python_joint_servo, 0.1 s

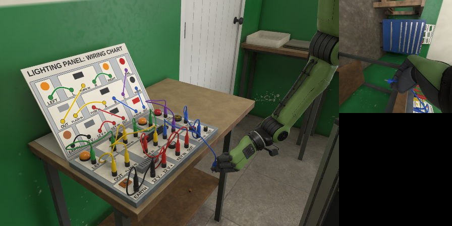R joints -25 5 56 33 -65, 253 -245 778, 62 -57 -54, 66 75 -2, 0, tips 17 36 124, 17 58 126, 7 45 63, -10 43 56. Torso joints 933. Camera 616 352 1332, -28 -84 -47, -95 32 1
arm.servo_j([-0.445, 0.093, 0.974, 0.578, -1.126])
arm.gripper.move(0.000)
arm.move_thumb(0.017, 0.036, 0.124)
arm.move_index(0.017, 0.058, 0.126)
arm.move_middle(0.007, 0.045, 0.063)
arm.move_ring(-0.010, 0.043, 0.056)
torso.move(0.933)

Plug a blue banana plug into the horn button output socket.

arm.servo_j([-0.492, 0.095, 1.081, 0.505, -1.111])
arm.move_thumb(0.021, 0.064, 0.112)
arm.move_index(0.021, 0.030, 0.112)
